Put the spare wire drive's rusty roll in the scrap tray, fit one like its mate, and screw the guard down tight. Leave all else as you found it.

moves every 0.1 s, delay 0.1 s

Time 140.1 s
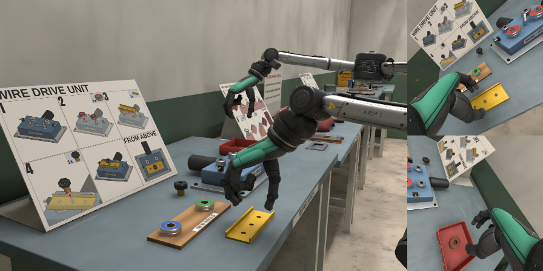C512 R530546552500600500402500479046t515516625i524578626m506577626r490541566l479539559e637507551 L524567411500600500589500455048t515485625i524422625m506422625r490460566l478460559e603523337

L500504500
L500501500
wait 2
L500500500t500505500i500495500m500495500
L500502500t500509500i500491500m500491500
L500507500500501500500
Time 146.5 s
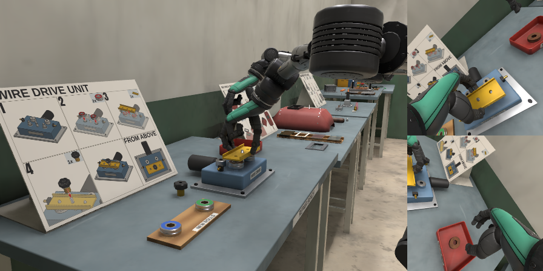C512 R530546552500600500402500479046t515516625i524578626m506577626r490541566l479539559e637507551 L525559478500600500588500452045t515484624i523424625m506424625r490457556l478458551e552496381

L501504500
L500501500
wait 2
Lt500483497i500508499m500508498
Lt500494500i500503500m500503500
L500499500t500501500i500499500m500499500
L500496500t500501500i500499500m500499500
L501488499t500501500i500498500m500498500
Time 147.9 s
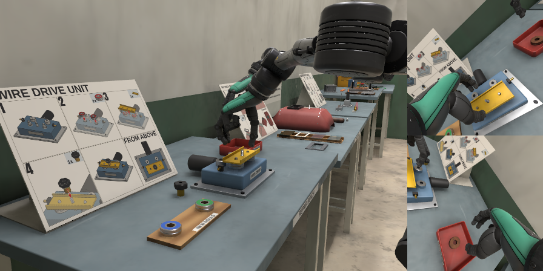C512 R531546552500600500402500479046t515516625i524578626m506577626r490541566l479539559e637508551 L521551475500600500587500451057t515490624i524418626m506418626r490458558l478459553e553495378

L448500466500509500500l501501504
L448501465500509500500r500501505l501501504
L452502467500509501500r500500502
L458506471500508501500
L469518479500505501500l500500501
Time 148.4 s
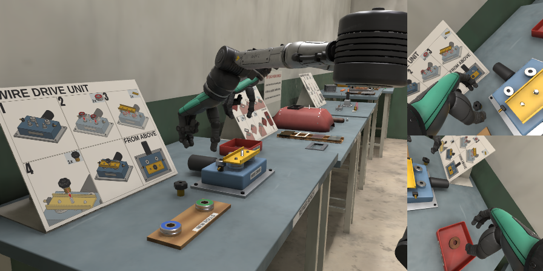C512 R530546552500600500402500479046t515516625i524578626m506577626r490541566l479539559e637508551 L496551459501600500578499438061t515491624i524416626m506416626r490460566l479461559e557499370

L481529487500503501500e498504502
L492530495
L498521499
L501515500500500500500
L501509499
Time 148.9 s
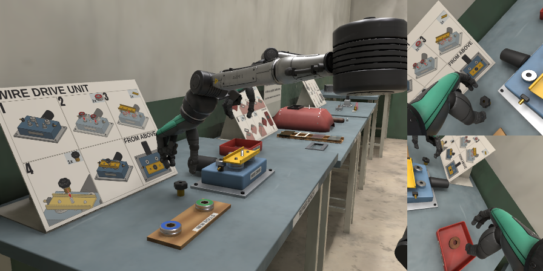C512 R530546552500600500402500479046t515516625i524578626m506577626r490541566l479539559e637508551 L486563452500600500575500433061t515491624i524416626m506416626r490459566l479461559e556501370

L500505499
hold
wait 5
L500499501
hold
L501499500
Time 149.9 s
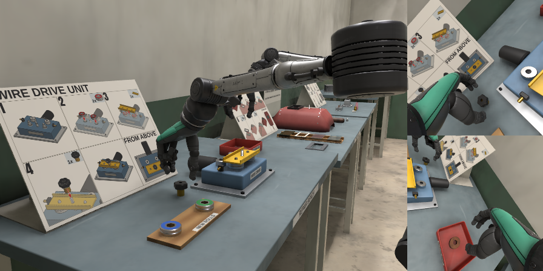C512 R530546552500600500402500479046t515516625i524578626m506577626r490541566l479539559e637508551 L486565452500600500575500433061t515491624i524416626m506416626r490459566l479461559e556502371

hold
L500500500t500497500i500502500m500503500
L499507500t500495500i500504500m500505500
L500514500i500504500
L500516499i500501500m500501500
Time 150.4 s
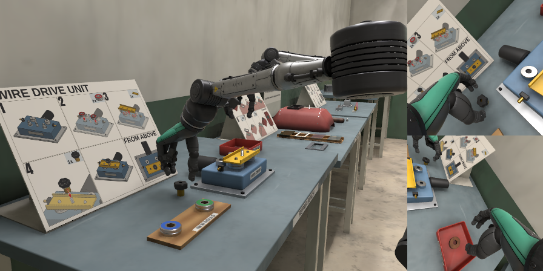C512 R530546552500600500402500479046t515516625i524578626m506577626r490541566l479539559e637508551 L486567452500600500575500433055t515488624i524418626m506419626r490459566l479461559e556502371

L500514499t500491499i500504499m500504499r500500499l500499499
L500511500t500499500i500501500m500502500r500500501l500499500
L500508500t501492499i500505500m500505499r500500499l500500499
Lt500503500i500499500m500498500r500500501l500500501
Li500499500m500498500
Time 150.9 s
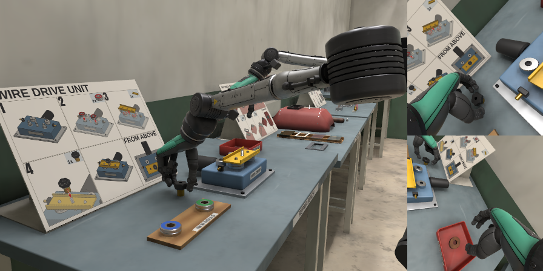C512 R530546552500600500402500479046t515516625i524578626m506577626r490541566l479539559e637508551 L486573452500600500574500433043t515481624i524423625m506424625r490459565l478461559e555504372

hold
hold
Lt500497500i500503500m500503500
Lt500491500i500509500m500508500
Lt500488500i500512500m500512500
Lt500489500i500512500m500512500
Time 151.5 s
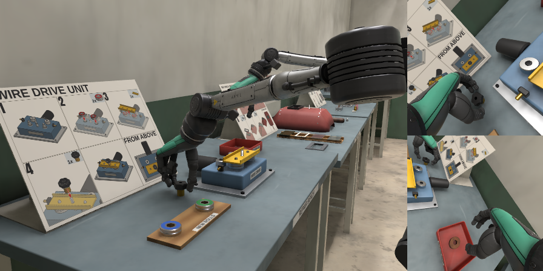C512 R530546552500600500402500479046t515516625i524578626m506577626r490541566l479539559e637508551 L486573452500600500574500433042t515482624i524424625m506424625r490459566l478461560e555504372

Lt500499500i500501500m500501500
Lt501493499i499503499m500502499r500500498l501500498
Lt501485496i499506498m500505497r500500497
Lt502482495i499509498m500508497r500500497l501500497
L501499500r500500497
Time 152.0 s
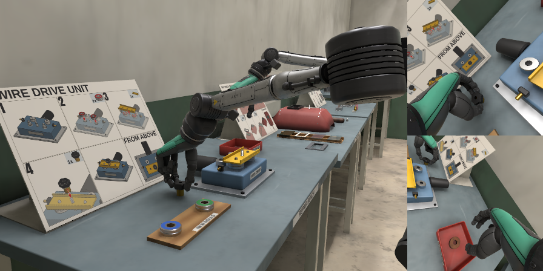C512 R530546552500600500402500479046t515516625i524578626m506577626r490541566l479539559e637508551 L486573452500600500575500433027t515474624i524432625m506432625r490459565l479461558e555504372

L501495500t501482495i499511497m500510497r500500497l500500498
L500489500r500500497l500500498
L500483500r500500497l500500498
L500479500
L501481500t502482495r500499497l500499498
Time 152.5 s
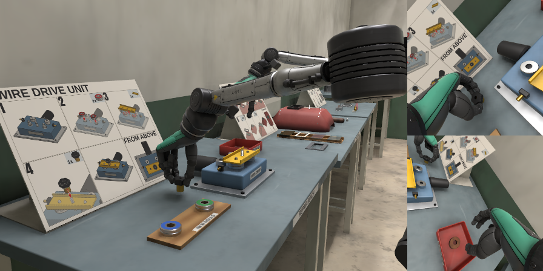C512 R530546552500600500402500479046t515516625i524578626m506577626r490541566l479539559e637508551 L486570452500600500575500433026t515473624i524433625m507432625r490460560l479461555e556503371

L501485499
hold
L500497500r500499498l500499498
hold
hold
L500488500r500499499
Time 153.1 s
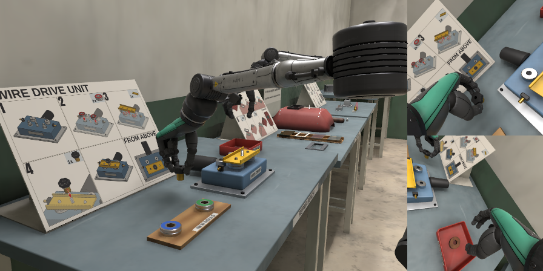C512 R530546552500600500402500479046t515516625i524578626m506577626r490541566l479539559e637508551 L486564452500600500574500433026t515473624i524433625m507432625r490458557l478459551e556502370

L502475501e502492497
L507462504500498500500e503489497
L513458508500496500500e503489498
L525469516500493500500
L536486524500489500500
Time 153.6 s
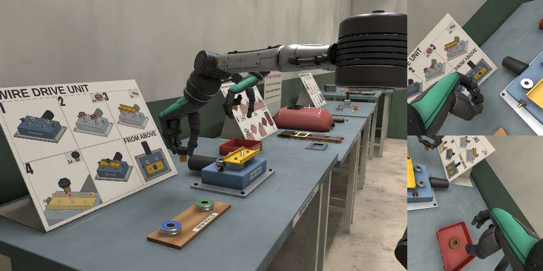C512 R530546552500600500402500479046t515516625i524578626m506577626r490541566l479539559e637508551 L488552453500600500576500435026t515473624i524433625m507432625r490457556l478459551e557499369

L545497531500486499500
Re500500501 L550499534500484500500e493489516
L552500535499483500500
L550500533500484500500
L540502526500487499500
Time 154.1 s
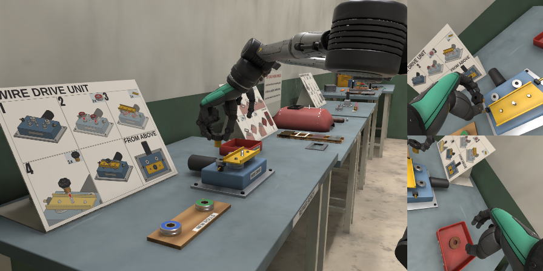C512 R530547552500600500402500479046t515516625i524578626m506577626r490541566l479539559e637508551 L512547469499600500590500457026t515473624i524433625m507432625r490457556l478459551e555494375

L529505518500491499500
L517507510500495499500
L509508505500497499500e498496509
L503507502
L501504501500500500500
